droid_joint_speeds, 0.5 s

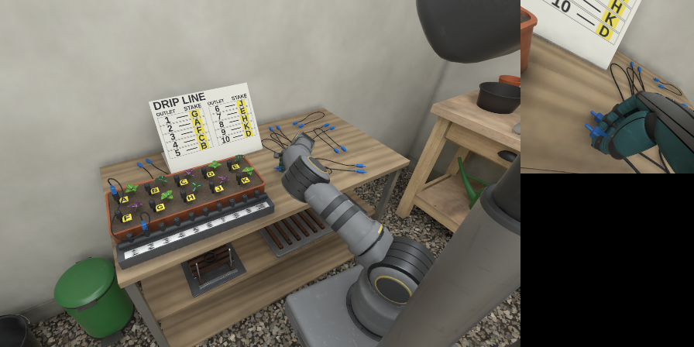R joints 152 -67 120 77 -91 -39 147, 660 -55 864, 5 17 -98, 94 -33 0, 8, tips 13 30 104, 18 50 105, 3 50 105. Torso joints 535. Base. Camera -106 377 1544, 71 -31 -63, -40 -92 0

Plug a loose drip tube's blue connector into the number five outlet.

[-0.17, 0.36, -0.29, 0.14, -0.23, -0.20, -0.09, 1.00, 0.000, 0.000, 0.000, 0.000, 0.000, 0.000, 0.000, 0.000, 0.000, -0.001, 0.000, 0.000, 0.000]
